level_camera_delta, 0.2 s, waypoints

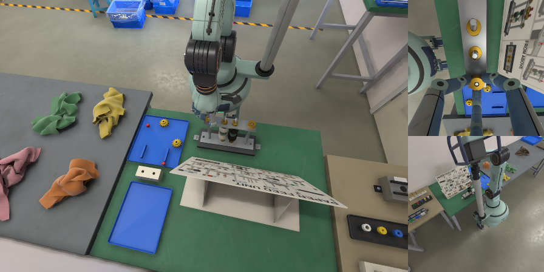R 2 553 375, 4 100 -1, -68 2 -73, 22, tips 0 -18 146, 19 9 147, -15 10 146. Base. Camera 1484, -2 88 48, 100 3 0

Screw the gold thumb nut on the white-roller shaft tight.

R501500499501519499485t500508496i486496494m507493496 B500500500
